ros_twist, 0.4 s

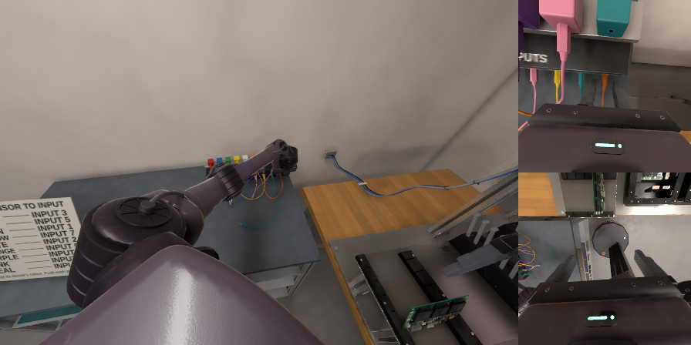R 294 -132 1300, 0 0 -100, -56 -83 0, 110. L 676 404 869, 24 31 -92, 78 -63 0, 30. Base. Head 42 45. Camera 116 55 1535, 52 47 -71, 67 -74 0

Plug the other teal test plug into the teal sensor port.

right_twist: {linear: {x: 0.000, y: 0.000, z: 0.000}, angular: {x: 0.00, y: 0.00, z: 0.00}}
right_gripper: {position: 0.110}
left_twist: {linear: {x: -0.038, y: -0.021, z: 0.152}, angular: {x: 0.18, y: -0.15, z: 0.10}}
left_gripper: {position: 0.030}
cmd_vel: {linear: {x: 0.000, y: 0.000}, angular: {z: 0.000}}
head: {pan: 0.00, tilt: 0.00}
